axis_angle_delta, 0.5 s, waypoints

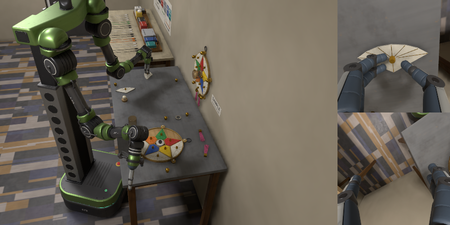R 520 -449 973, 0 0 -100, 0 100 0, 126, tips 0 -75 146, 12 74 147, -12 74 147. L 241 711 839, 0 0 -100, -12 99 0, 27, tips 0 23 145, 12 -21 146, -12 -22 146. Base. Camera 839 -1263 2110, -15 75 -64, 97 23 4

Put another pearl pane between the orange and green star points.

right position: 0.0 0.0 0.0; thumb: 0.0 0.0 0.0; index: 0.0 0.0 0.0; middle: 0.0 0.0 0.0
left position: 0.0 -0.1 -1.0; thumb: 0.0 0.0 0.0; index: 0.0 0.0 0.0; middle: 0.0 0.0 0.0
base: 0.0 0.0 0.0
